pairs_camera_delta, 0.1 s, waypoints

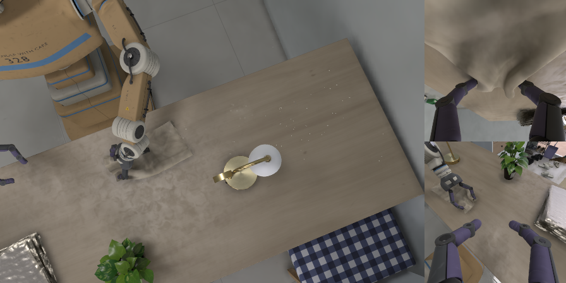R -593 87 957, 62 48 63, -51 85 -14, 50, tips 0 -33 146, 0 33 146. L -356 87 1173, -50 33 80, 36 92 -16, 71, tips 0 46 146, 0 -42 147. Camera 1937, 0 -17 -99

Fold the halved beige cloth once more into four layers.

R: position x=-1 y=+0 z=-1 rotation rx=-0.1 ry=+0.1 rz=-0.2 grip=-1 thumb thumb_x=+0 thumb_y=+0 thumb_z=+0 index index_x=+0 index_y=+0 index_z=+0 | L: position x=-3 y=-7 z=+4 rotation rx=+0.2 ry=+0.1 rz=-0.7 grip=-4 thumb thumb_x=+0 thumb_y=-4 thumb_z=+0 index index_x=+0 index_y=+0 index_z=+0
